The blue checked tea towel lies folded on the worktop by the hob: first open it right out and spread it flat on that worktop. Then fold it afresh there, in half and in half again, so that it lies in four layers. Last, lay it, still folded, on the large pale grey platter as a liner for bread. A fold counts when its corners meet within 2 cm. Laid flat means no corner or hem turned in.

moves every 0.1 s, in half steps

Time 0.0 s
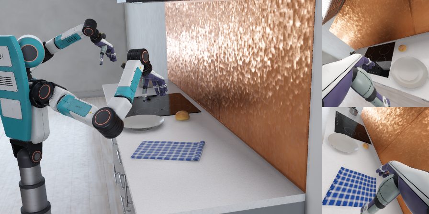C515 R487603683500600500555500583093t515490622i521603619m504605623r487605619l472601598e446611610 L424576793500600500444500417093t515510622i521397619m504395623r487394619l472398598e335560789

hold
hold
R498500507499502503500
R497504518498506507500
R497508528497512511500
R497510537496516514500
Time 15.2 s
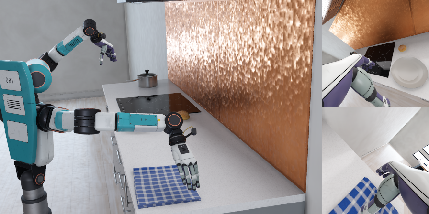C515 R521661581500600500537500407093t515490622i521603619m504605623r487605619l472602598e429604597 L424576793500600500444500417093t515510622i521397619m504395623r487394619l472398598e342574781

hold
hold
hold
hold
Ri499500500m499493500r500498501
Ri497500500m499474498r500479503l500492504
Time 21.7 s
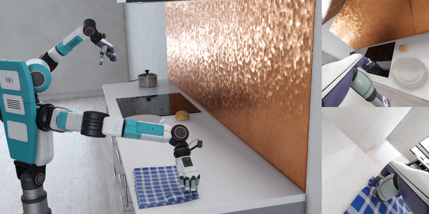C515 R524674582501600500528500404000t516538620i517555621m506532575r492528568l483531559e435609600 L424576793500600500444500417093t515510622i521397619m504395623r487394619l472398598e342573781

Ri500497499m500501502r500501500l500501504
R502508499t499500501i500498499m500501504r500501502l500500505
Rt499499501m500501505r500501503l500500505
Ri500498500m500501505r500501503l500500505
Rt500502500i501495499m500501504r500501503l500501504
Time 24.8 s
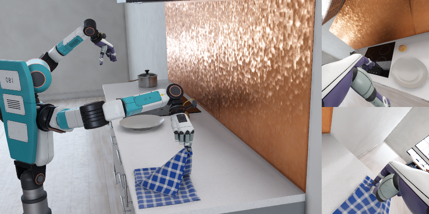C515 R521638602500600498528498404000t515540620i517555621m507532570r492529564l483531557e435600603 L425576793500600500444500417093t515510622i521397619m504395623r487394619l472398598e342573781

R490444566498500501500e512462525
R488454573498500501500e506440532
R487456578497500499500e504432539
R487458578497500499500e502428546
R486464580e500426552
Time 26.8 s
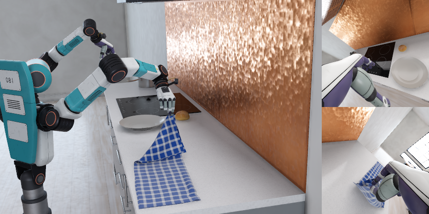C515 R507631694504599486528485405000t515540620i517555621m507532570r492529564l483531557e449567663 L424576793500600500444500417093t515510622i521397619m504395623r487394619l472398598e342574781

R490548560
R490546547
R493544538499500498500
R493544532e519528525
R495544529e524536515
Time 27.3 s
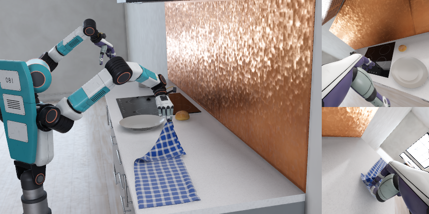C515 R505642706504599484527484405000t515540620i517555621m507532570r492529564l483531557e453572676 L424576793500600500444500417093t515510622i521397619m504395623r487394619l472398598e342573781

R496544527e519532519
R495544525500498500500
R495546523
R495548518
R498550513500500500500e514532518
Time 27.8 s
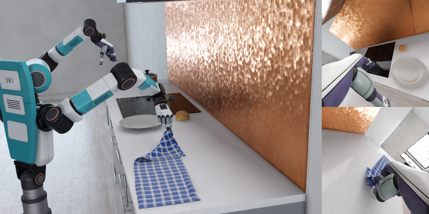C515 R504657714504599484528483405000t515540620i517555621m507532570r492529564l483531557e456580682 L424576793500600500444500417093t515510622i521397619m504395623r487394619l472398598e342574781

R497550511e520540510
R497552511e516536512
R497552509
R497548509
R498528507
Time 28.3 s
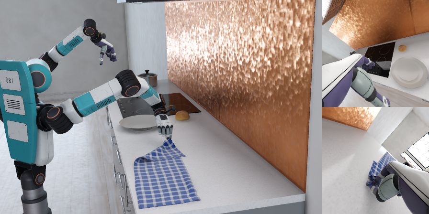C515 R504671717504599483528483406000t515540620i517555621m507532570r492529564l483531557e460589687 L424576793500600500444500417093t515510622i521397619m504395623r487394619l472398598e342574781

hold
hold
hold
hold
hold
R501498496t503524488i505472486m500500501r499500500l500500502
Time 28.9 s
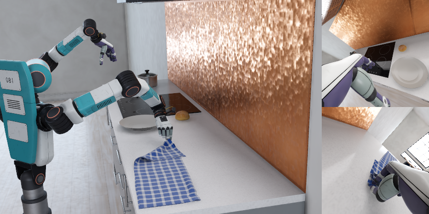C515 R504672717504599484528483405000t515540620i517555621m507532570r492529564l483531557e460589687 L425576793500600500444500417093t515510622i521397619m504395623r487394619l472398598e342574781

R500498494t502514495i503484494m500501507r499500504
R502498493t500499500i500501500m500502512r499501510l500499509
R502498493t499498502i498503501m500502509r500501507l500501512
R502496493t499493501i497507501m499503509r500501504
R501496491t499495501i497506501m499502506r500501503
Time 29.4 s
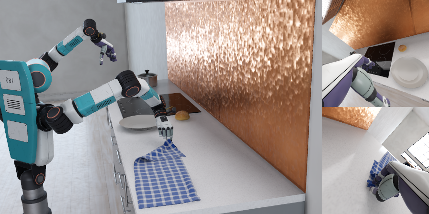C515 R504672716504599484528483405000t515537622i517558621m507534581r492530574l483531566e460589686 L425576793500600500444500417093t515510622i521397619m504395623r487394619l472398598e342574781

R501496491t500494500i499506501r500501503
R500498494t500493500i499506501m500501502r500501503l500501502
R500498494t500491500i499508501l500501502
R502494493
R501478496l500500501
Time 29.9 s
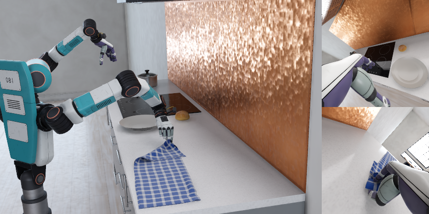C515 R505671714504599484528483405012t515525622i515569623m506537587r492532578l482533570e460588684 L425576793500600500444500417093t515510622i521397619m504395623r487394619l472398598e342574781

R499462498t500501500i500499500
R499448496t500498500i500502500
R501444491500498500500t500495500i500506500
R503462476503486501500
R505482463503472503500
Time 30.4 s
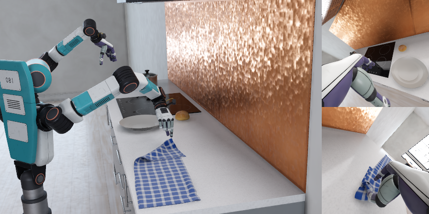C515 R505659711505599485532484407019t515521622i515574623m506537587r492532579l482532571e458582677 L424576794500600500444500417093t515510622i521397619m504395623r487394619l472398598e342574781

R506496454506466504500
R507500451506466504500
R505502452506468504500
R506500454506468504500
R505500452506466504500
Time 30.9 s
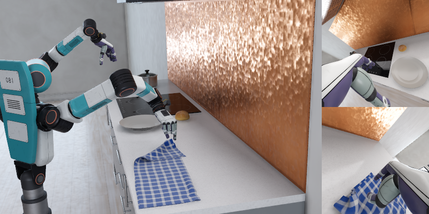C515 R507659698504600492561491421021t515520622i515575623m506537587r492532579l482532571e458582653 L424576793500600500444500417093t515510622i521397619m504395623r487394619l472398598e342574781

R507502451506466504500
R507502451506468504500
R505500452506468504500
R506500454506466504500
R505502458506468504500
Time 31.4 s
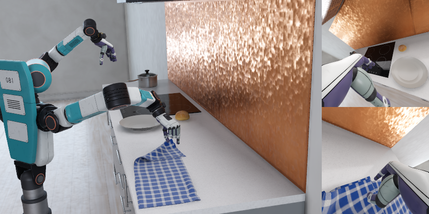C515 R509660686501600499583499445021t515520622i515575623m506537587r492532579l482532571e452590628 L425576793500600500444500417093t515510622i521397619m504395623r487394619l472398598e342574781

R502500474503482503500
R501498489
hold
L497500499
hold
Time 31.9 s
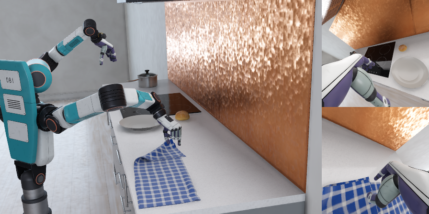C515 R509660683499600500588501452021t515520622i515575623m506537587r492532579l482532571e450589624 L424576794500600500445500417093t515510622i521397619m504395623r487394619l472398598e341574781

L499498498
R502500499500500500500
hold
R497498499 L499498496
L499498496
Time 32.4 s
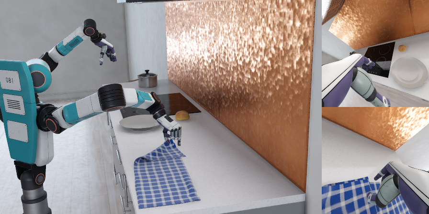C515 R509660682499600500588501452021t515520622i515575623m506537587r492532579l482532571e449589624 L425576793500600500444500417093t515510622i521397619m504395623r487394619l472398598e342574781

L498500501
R501500502
hold
R498498501 L498498501
hold
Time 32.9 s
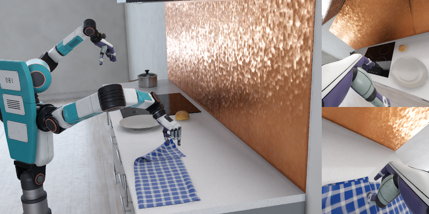C515 R509660682499600500588501452021t515520622i515575623m506537587r492532579l482532571e449590624 L424576793500600500444500417093t515510622i521397619m504395623r487394619l472398598e341574781

R499500498 L500500500
hold
R499498498
hold
R500500500
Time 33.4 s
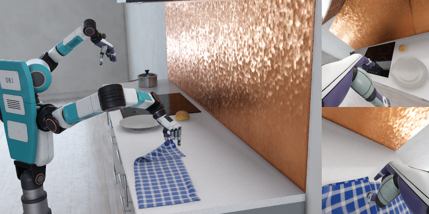C515 R509660682499600500588501452021t515520622i515575623m506537587r492532579l482532571e449590624 L424576793500600500444500417093t515510622i521397619m504395623r487394619l472398598e341574781

R500510500
R501522502
R503528501
R503528501
R501528502
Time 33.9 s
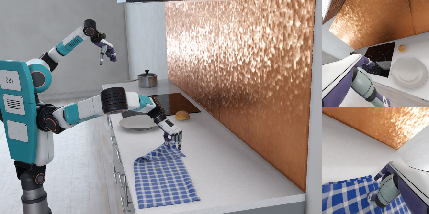C515 R510667683499600500588501452021t515520622i515575623m506537587r492532579l482532571e451593624 L424576793500600500444500417093t515510622i521397619m504395623r487394619l472398598e341574781

R501528502501500502500
R500532500
R499532498
R497520499
R500504500 L498498501
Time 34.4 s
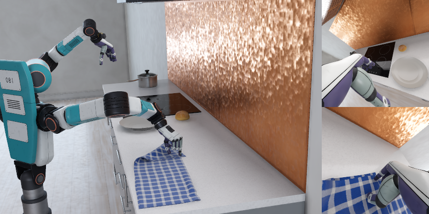C515 R510673683499600501588502452021t514520622i515575623m506537587r492532579l482532571e453597625 L424576793500600500444500417093t515510622i521397619m504395623r487394619l472398598e342574781

hold
Rt501499500i500500499
hold
R497502497 L499500496
R496502495t502500501i501501500 L498498492
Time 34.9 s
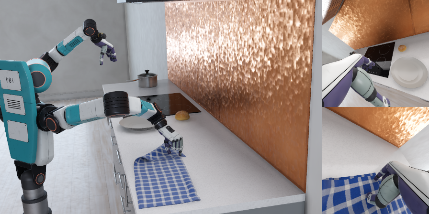C515 R510673683498600501588502452022t515519622i515575622m506537587r492532579l482532571e453597625 L425577793500600500444500417093t515510622i521397619m504395623r487394619l472398598e342574781

R497504499t500502500i501500500 L497498497
R499504503t499507499i500495500m500499497r500499497l501500498 L499500503
R501506504t499508499i500492500m500498496r500499496l502499496 L499500504
Ri500494500m500498496r500499496
R500506500t501506500i501495500m501498496r500499496l501499496 L500498500
